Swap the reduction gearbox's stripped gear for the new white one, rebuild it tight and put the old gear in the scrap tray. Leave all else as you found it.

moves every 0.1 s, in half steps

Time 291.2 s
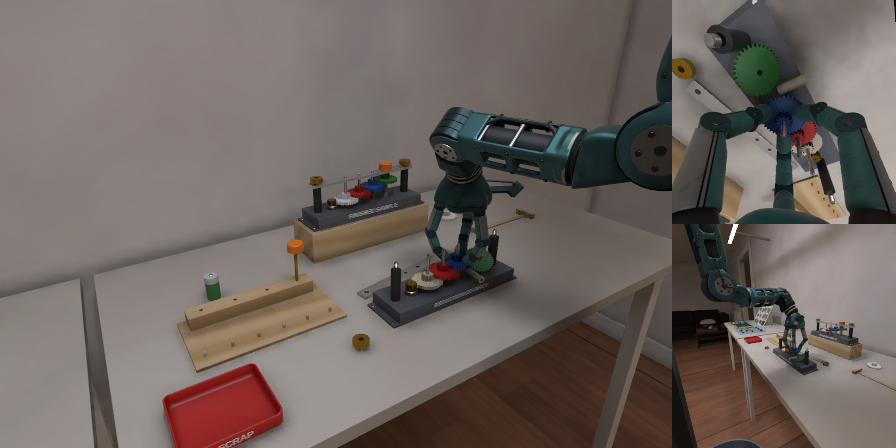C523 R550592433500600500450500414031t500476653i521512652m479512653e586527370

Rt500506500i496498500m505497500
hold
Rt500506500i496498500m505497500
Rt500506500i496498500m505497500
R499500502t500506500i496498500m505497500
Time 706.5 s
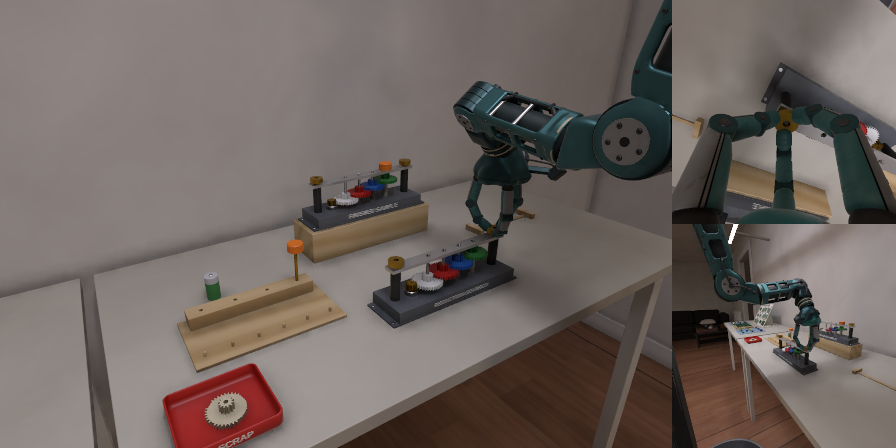C523 R570585445500600500412500453014t500486650i516509651m488507649e585527378

hold
Rt500521487i469482477m526486480
Rt500507496i488493494m510495495
Rt500499500i500500501m500500501
Rt500499500i501500500m499500500
Rt500499499i501501499m499501499
Rt500499499i501501499m499501499
Rt500498499i503502499m498501499
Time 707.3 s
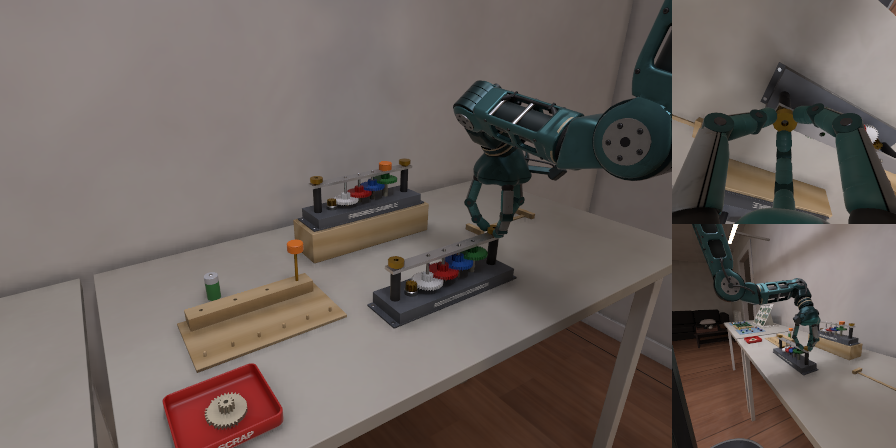C523 R569585444500600500411500454021t500482650i518510651m485509650e585527378

hold
R501500498i501501500m498501499
Rm499500500
R500500500500498500500
R500500500500484500500
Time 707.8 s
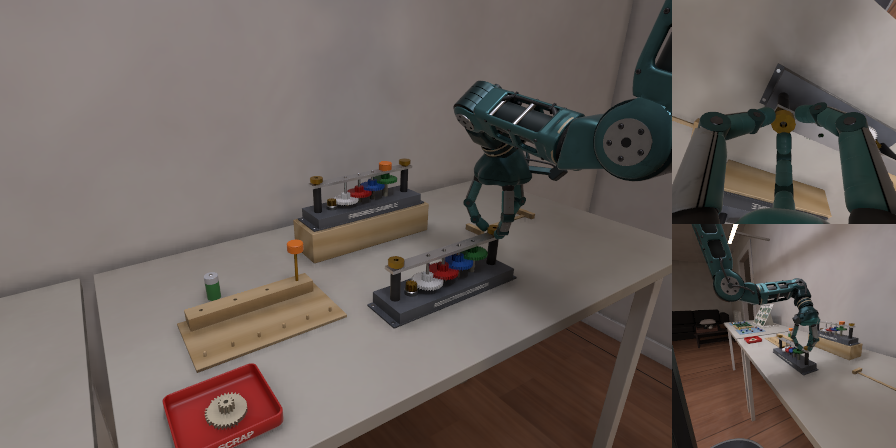C523 R570585444500600500412500453025t500480650i520511651m483510649e585527377

R500502500500468500500
R500502500500460500500t500501500
R500502500500462500500
R500500500500478500500
Rm501499500
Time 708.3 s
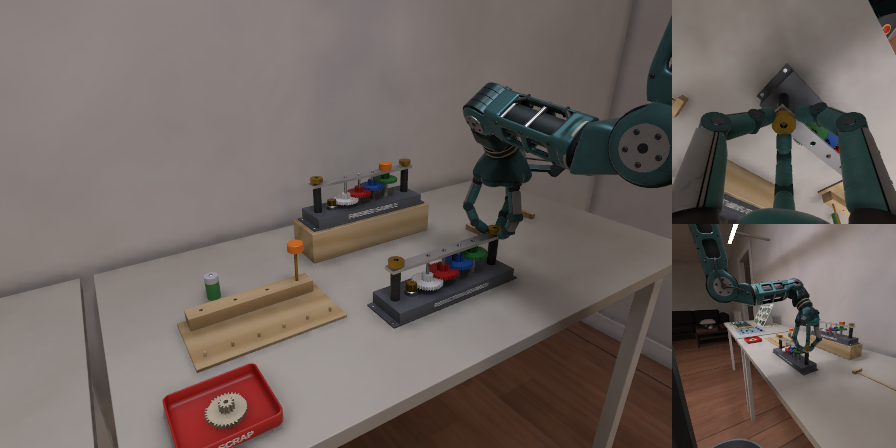C523 R570585444501600500428500430025t500481650i520511651m483510650e587528373

hold
hold
hold
Rm502499499
R499502497
hold
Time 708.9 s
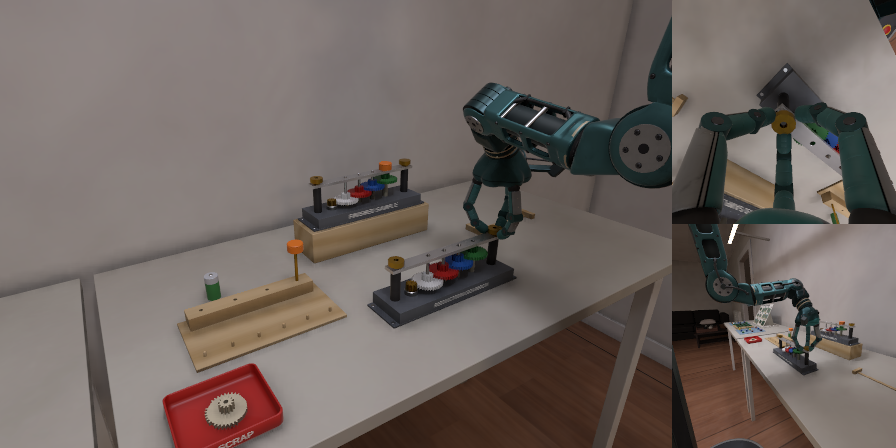C523 R569585444501600500429500430024t500480650i520511651m483510650e587528373

R500502500500498500500
hold
hold
Rt500495503i501500502m496503503
Ri499499502m495503503
R501500498500504500500i498499501
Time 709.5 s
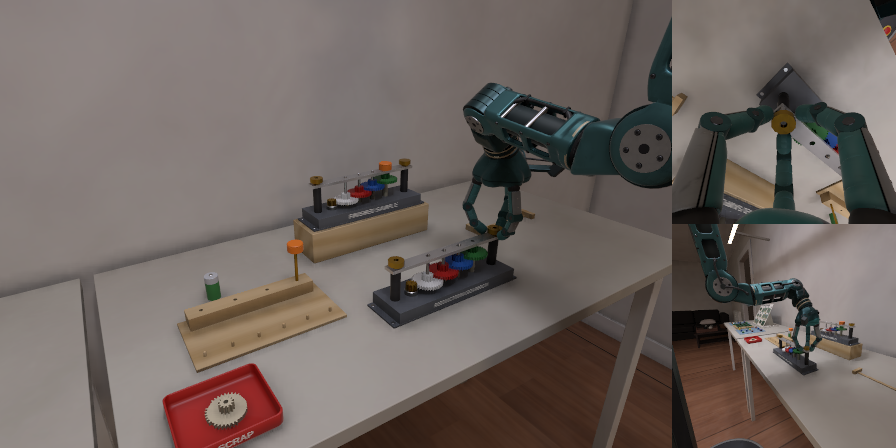C523 R569585444500600500429500429029t500477652i520512652m481511651e587528373

R503502499500514500500i496498500
R502502501500526500500t500501500
R499502502500530500500t500518492i479488488m521488489
R497500501500532500500t500534480i463479469m539477470
R497500501500532500500t500504499i495497498m505497498
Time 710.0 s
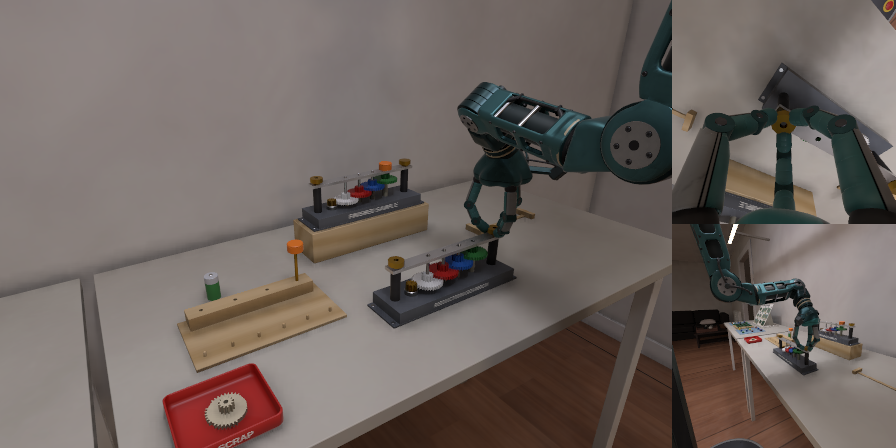C523 R570585444500600500416500446016t500483650i513507650m485508649e586528376

R498500499498532499500t500517491i477486484m521488487
R498500499500532500500t500530479i462478464m536479468
R497500501500530500500t500536472i458476453m541476456
R497500503500518500500t500534474i460477456m541476457
Rt500532475i461478458m541476458
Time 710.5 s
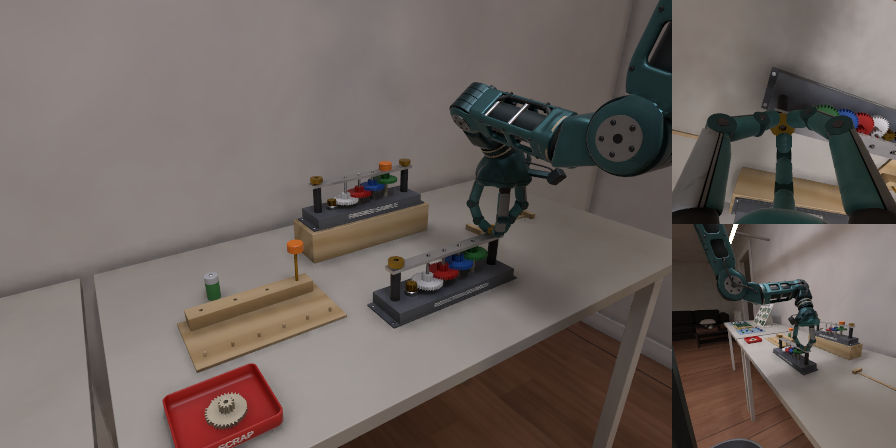C523 R570585443500600500405500469012t500486649i510506649m485508649e584527380

Rt500532476i461478459
hold
R496498505500504500500
R496498505500514500500
R496498505502522501500
R498498506502526501500i461479459m541476459
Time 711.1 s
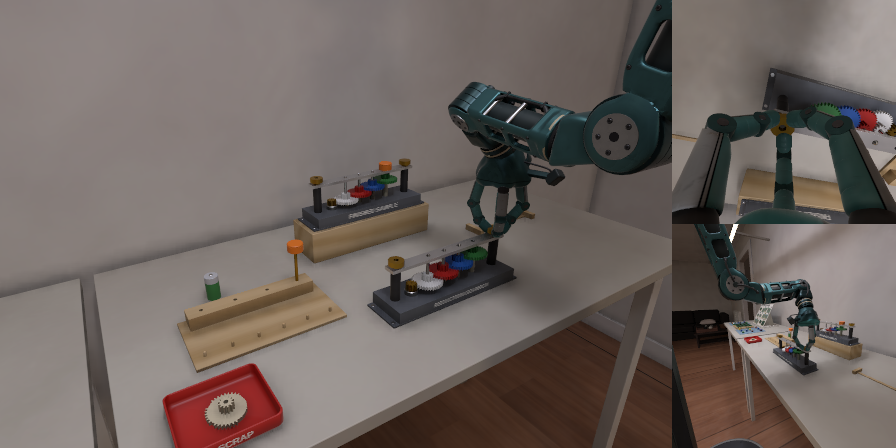C523 R570585443500600500403500477012t500486649i510506649m485509649e583526381

R498498506500528500500
R498498506500530500500t500531477i462479460m541476460
R498500506500528500500
R497500507502518501500i462480461m541476459
Rt500532476i462478458
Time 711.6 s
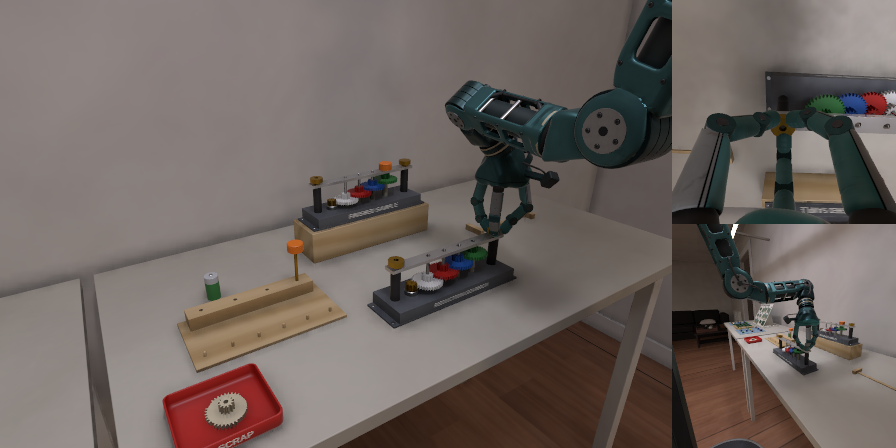C523 R570585443500600500400500497013t500486648i510506649m484509650e582526384

R497500507500504500500t500532475i461477456m543475456
Rt500531476
hold
Rt500531476i460477455m543475455
hold
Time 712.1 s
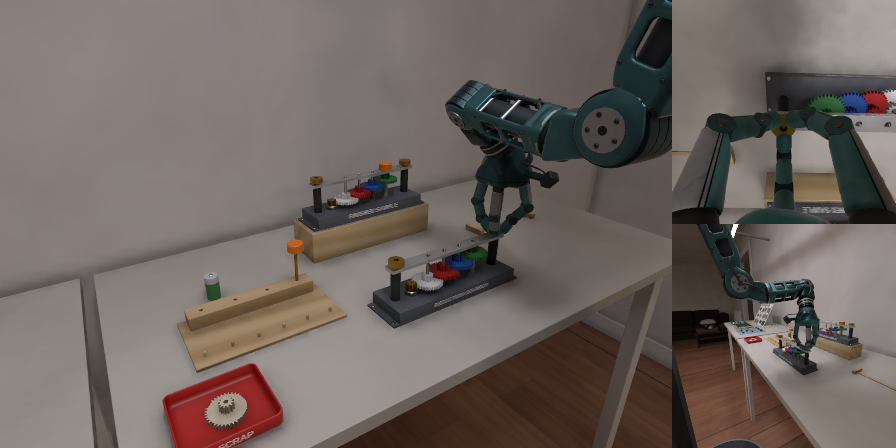C523 R570585443500600499400500498012t500487647i510506649m484509650e582526384

Rt500525483i467481469m536479469
R497498507t500509496i487492492m515491493
Rt500499500i500500501m501500500
Ri501500500m500500499
Rt500498499i501500499m499500499
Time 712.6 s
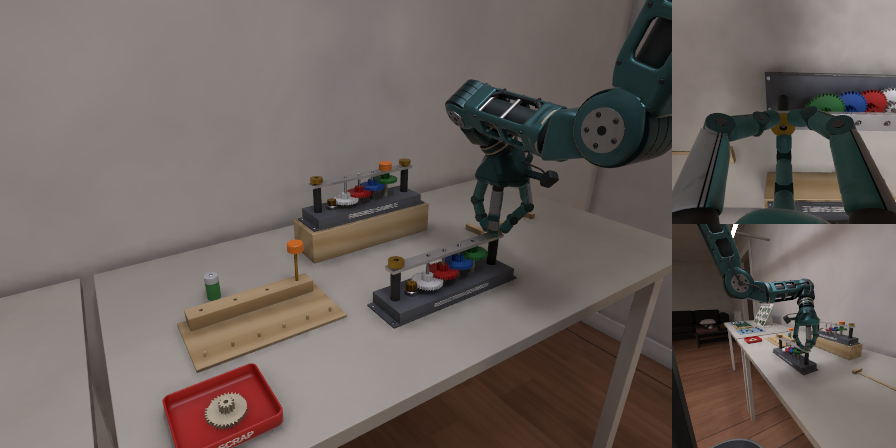C523 R570585443500600499400500498017t500485648i512507651m482510651e582525384

Rt500498500i501500499m499501500
Rm499501500
Rt500499500i500500499
Rm500500499
R499500502500492500500i498499498m501500500
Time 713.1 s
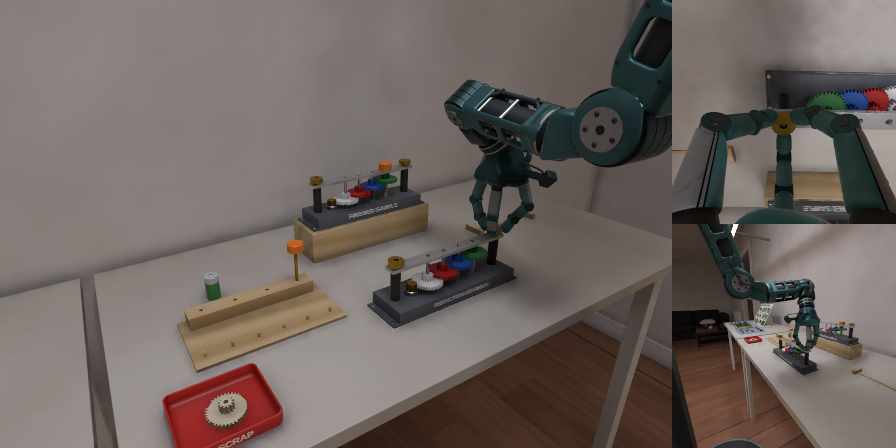C523 R570585444500600500400500499021t500483648i515508650m481511651e582525385

R499498502500484500500
R499498502500478500500i497498498
R499498502502472501500t500501500
R500498500502454501500
R500498500500436500500t500502499i496498498
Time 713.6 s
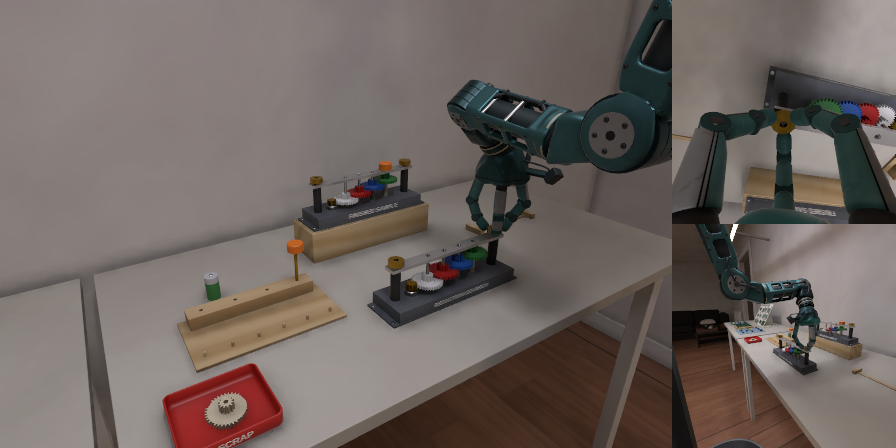C523 R570585444500600500404500473021t500482649i514508649m481511651e583527381

R499500502500428500500i496498499
R500500500500426500500
R500500500500424500500
R499502502502428501500i495497498
R499502502502454501500t500503498
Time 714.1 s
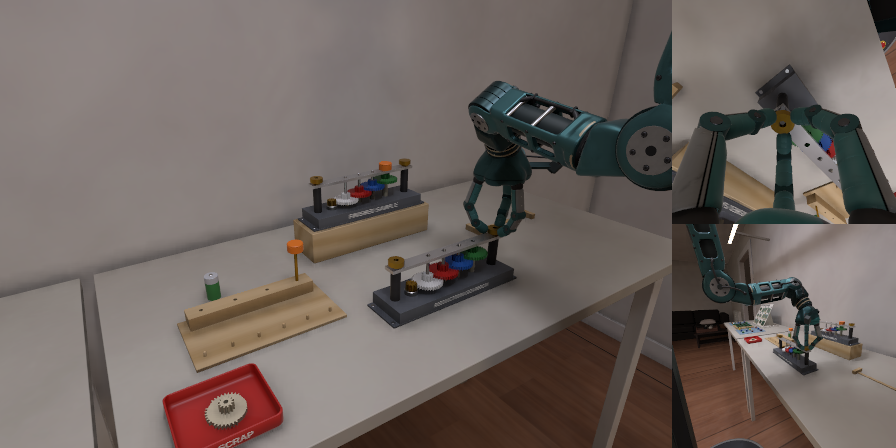C523 R570584444501600500443500418022t500482648i515509650m481511651e589528371

Rt500504498i494496497
hold
hold
Rt500495501i503502499m496503500
Rt500490503i507504500m493504501
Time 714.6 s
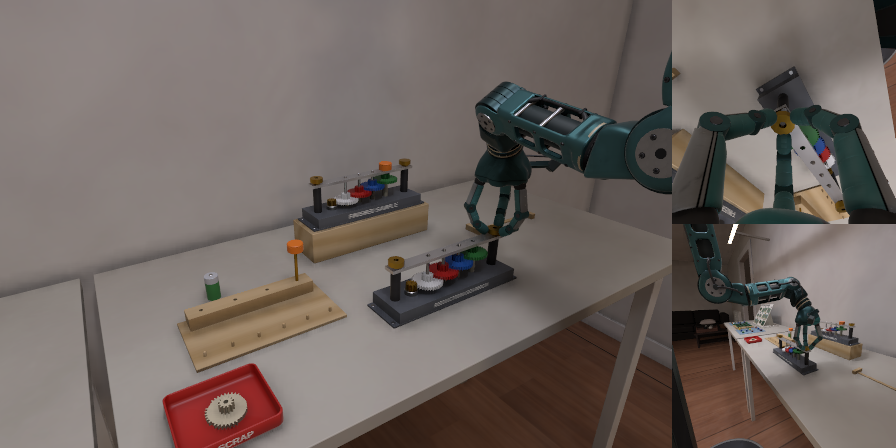C523 R570584444501600500449501414023t500481648i515509650m480512651e590529369

Rt500487504i509505501
Rt500490503i509505502
R500500500t500497502
hold
Ri501501501
